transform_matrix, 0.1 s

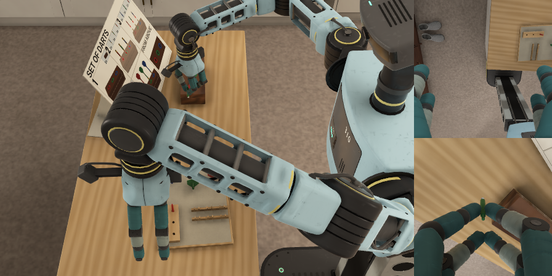R 448 -397 139, -6 -4 -100, 62 -79 0, 2, tips 19 -9 131, 19 9 132, -19 8 131, -19 -5 131. L 502 268 526, 0 0 -100, 0 -100 0, 112, tips 19 66 131, 19 -66 131, -19 -66 131, -19 66 131. Base. Camera 423 666 1194, -1 -63 -78, -100 3 -1
right matrix: 0.784 0.618 -0.063 0.448 0.616 -0.786 -0.044 -0.397 -0.076 -0.005 -0.997 0.139; gripper: 0.002; thumb: 0.019 -0.009 0.131; index: 0.019 0.009 0.132; middle: -0.019 0.008 0.131; ring: -0.019 -0.005 0.131
left matrix: 1.000 0.000 -0.002 0.502 0.000 -1.000 -0.001 0.268 -0.002 0.001 -1.000 0.526; gripper: 0.112; thumb: 0.019 0.066 0.131; index: 0.019 -0.066 0.131; middle: -0.019 -0.066 0.131; ring: -0.019 0.066 0.131
base: 0.000 0.000 0.000

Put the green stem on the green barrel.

right matrix: 0.652 0.757 -0.055 0.442 0.754 -0.654 -0.066 -0.471 -0.086 0.002 -0.996 0.142; gripper: 0.000; thumb: 0.019 -0.006 0.130; index: 0.019 0.004 0.130; middle: -0.019 0.005 0.130; ring: -0.019 -0.002 0.130
